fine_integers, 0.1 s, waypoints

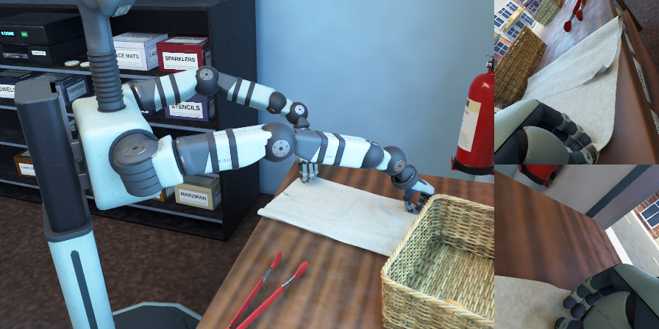R 739 -356 12, 5 4 -100, 99 -17 4, 10, tips 13 28 104, 18 51 106, 3 51 105, -11 51 102. L 567 -74 12, 0 -6 -100, 19 98 -6, 4, tips 13 -33 104, 17 -49 105, 3 -49 105, -11 -44 102. Camera -61 -1083 673, 36 81 -46, 91 -42 -4
73893,-35587,1241,23977,20262,979,1047,1271,2831,10388,1759,5140,10552,332,5137,10501,-1071,5139,10219,56731,-7449,1237,3029,31168,-978,383,1316,-3258,10378,1731,-4887,10532,342,-4915,10477,-1054,-4404,10231

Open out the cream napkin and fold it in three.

73831,-35370,1894,23150,20662,49,2044,1272,2031,10488,1759,5247,10549,331,5256,10503,-1071,5339,10219,56784,-7420,1073,3025,31176,-986,60,1316,-3958,10078,1731,-4387,10332,342,-4615,10377,-1055,-4395,10231
